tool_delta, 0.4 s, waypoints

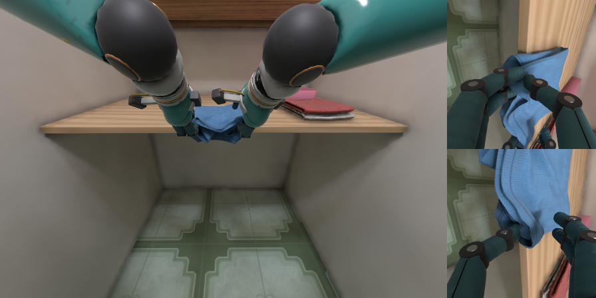R 44 125 379, -15 61 78, 0 -79 61, 38, tips 0 -6 144, 12 49 152, -12 49 152. L -82 122 375, 1 62 79, 0 -79 62, 0, tips 0 9 147, 12 -5 145, -12 -6 145. Base. Head 2 28. Camera 952, 0 47 88, 100 0 0

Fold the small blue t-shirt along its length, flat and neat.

R500500500500500500485t500501499i500484500m500484500 L500500500t500491494i500500500m500501500 B500500500 E500500
